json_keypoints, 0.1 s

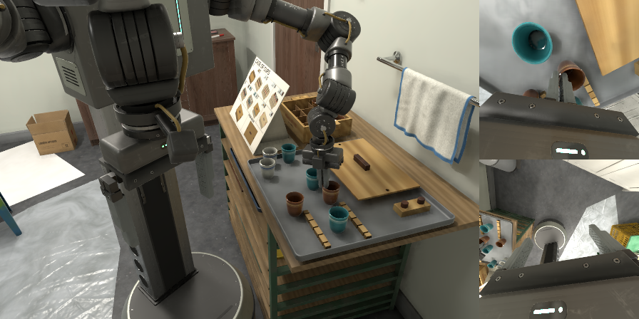R 544 -275 430, 0 0 -100, 0 -100 0, 110. L 409 329 69, 10 2 -99, 97 23 10, 5. Base. Camera 863 -449 718, -62 58 -53, 71 70 -7
{"right": {"points": [543.8, -275.5, 550.5, 543.7, -210.5, 430.5, 543.7, -340.5, 430.5]}, "left": {"points": [397.3, 326.3, 188.3, 420.9, 332.1, 70.1, 397.1, 326.4, 67.6]}, "base": [0.0, 0.0, 0.000]}

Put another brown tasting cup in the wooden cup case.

{"right": {"points": [543.9, -275.5, 550.4, 543.8, -210.5, 430.4, 543.8, -340.5, 430.5]}, "left": {"points": [397.6, 326.3, 193.1, 418.8, 331.6, 74.7, 399.5, 327.0, 72.7]}, "base": [0.0, 0.1, 0.000]}
